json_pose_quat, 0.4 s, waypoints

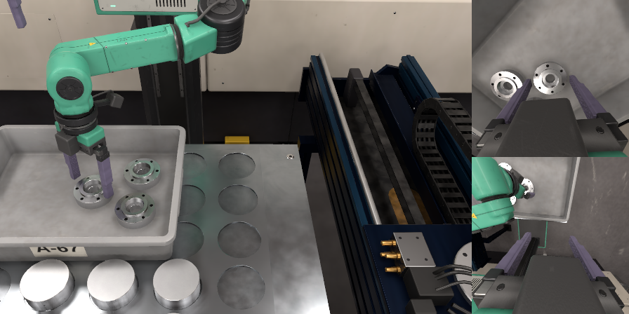R 387 -218 321, 0 0 -100, 0 -100 0, 80. L 500 -89 41, 7 -5 -100, -55 -83 0, 80. Camera 1053 169 643, -72 3 -69, 2 100 2
{"right": {"position": [0.387, -0.218, 0.321], "rotation": [0.000, -1.000, 0.000, 0.001], "gripper": 0.080}, "left": {"position": [0.500, -0.089, 0.041], "rotation": [0.013, 0.957, -0.288, 0.041], "gripper": 0.080}}

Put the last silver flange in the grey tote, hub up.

{"right": {"position": [0.387, -0.217, 0.321], "rotation": [0.000, -1.000, 0.000, 0.000]}, "left": {"position": [0.495, -0.085, 0.116], "rotation": [0.013, 0.957, -0.288, 0.040]}}
